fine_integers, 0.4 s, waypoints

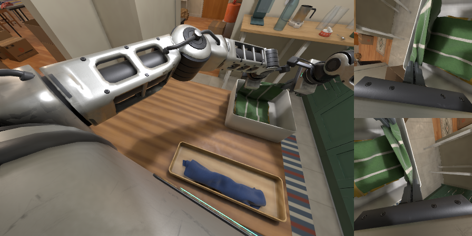R 699 -184 999, 55 15 -82, 83 5 56, 2. L 682 -38 978, 63 0 -78, -77 -16 -62, 2. Base. Head 29 54. Camera 104 35 1339, 51 28 -81, 48 -88 0
69856,-18372,99906,18371,20166,7261,222,68243,-3842,97807,-19912,16904,-7122,225,0,0,0,4998,9480

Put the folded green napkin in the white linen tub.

64489,-19234,95898,20049,22365,4155,49,64132,-4277,94271,-21300,18384,-5446,0,4,6,3,4997,9477
